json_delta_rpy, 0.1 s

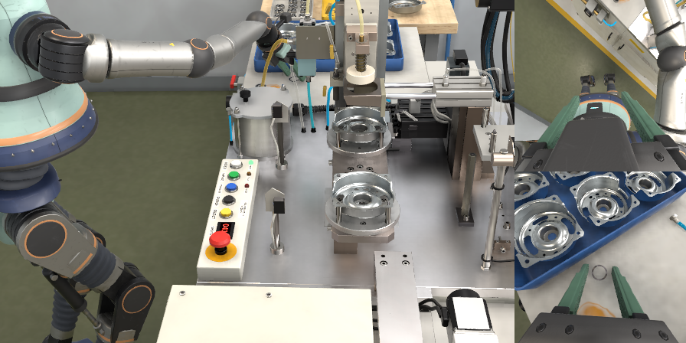R 722 -172 14, 55 5 -83, 10 -100 1, 44. L 282 -39 382, 0 0 -100, 0 -100 0, 80. Camera -500 -1557 926, 51 66 -55, 77 -64 -5

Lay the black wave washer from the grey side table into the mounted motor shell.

{"right": {"position": {"x": 0.0, "y": -0.2, "z": -1.3}}}
